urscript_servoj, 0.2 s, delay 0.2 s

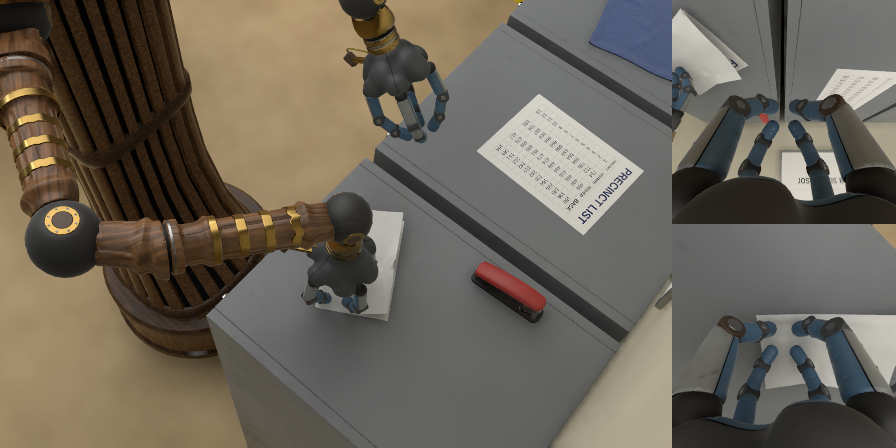R joints 34 92 -99 91 92 -80 -17, 734 -135 19, 0 0 -100, 27 96 0, 36, tips 0 -29 179, 28 0 179, 0 27 179, -27 0 179. L joints 51 109 -93 130 -113 71 -137, 672 160 171, 56 0 -83, -59 71 -39, 28, tips 0 24 179, 24 0 179, 0 -24 179, -24 0 179. Torso joints 703. Camera 1063 -601 1362, -28 37 -89, 76 65 4
servoj([0.5910, 1.6082, -1.7356, 1.5959, 1.6035, -1.4048, -0.2996]) # right
rq_move(208) # right
set_thumb([0.000, -0.029, 0.179]) # right
set_index([0.028, 0.000, 0.179]) # right
set_middle([0.000, 0.027, 0.179]) # right
set_ring([-0.027, 0.000, 0.179]) # right
servoj([0.8815, 1.8963, -1.6300, 2.2726, -1.9725, 1.2442, -2.3878]) # left
rq_move(218) # left
set_thumb([0.000, 0.024, 0.179]) # left
set_index([0.024, 0.000, 0.179]) # left
set_middle([0.000, -0.024, 0.179]) # left
set_ring([-0.024, 0.000, 0.179]) # left
set_torso([0.703])

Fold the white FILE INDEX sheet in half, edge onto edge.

servoj([0.5931, 1.5924, -1.7275, 1.6149, 1.5834, -1.4037, -0.5330]) # right
rq_move(204) # right
set_thumb([0.000, -0.032, 0.181]) # right
set_index([0.029, 0.003, 0.179]) # right
set_middle([-0.001, 0.027, 0.179]) # right
servoj([0.8820, 1.8968, -1.6292, 2.2731, -1.9717, 1.2443, -2.3880]) # left
set_ring([-0.023, 0.000, 0.179]) # left
